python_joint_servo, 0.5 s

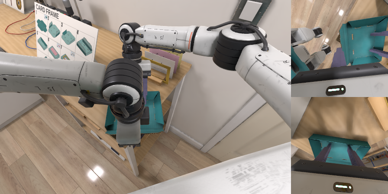R joints 83 13 -95 60 -74 92 59, 476 -68 18, -36 8 -93, -23 -97 0, 69. L joints 93 8 -97 114 -92 83 2, 310 -28 60, 5 -1 -100, 97 -23 5, 0. Torso joints 366. Base. Head -16 52. Camera 140 -20 478, 59 -16 -79, -27 -96 0
right.servo_j([1.455, 0.234, -1.652, 1.048, -1.289, 1.613, 1.035])
right.gripper.move(0.069)
left.servo_j([1.629, 0.142, -1.694, 1.985, -1.611, 1.449, 0.042])
left.gripper.move(0.000)
torso.move(0.366)
base.move(0.000, 0.000, 0.000)
head.move(-0.271, 0.911)

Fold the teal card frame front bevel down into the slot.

right.servo_j([1.434, 0.229, -1.659, 1.038, -1.292, 1.598, 1.026])
left.servo_j([1.636, 0.138, -1.679, 1.879, -1.596, 1.455, -0.060])
left.gripper.move(0.029)
torso.move(0.365)
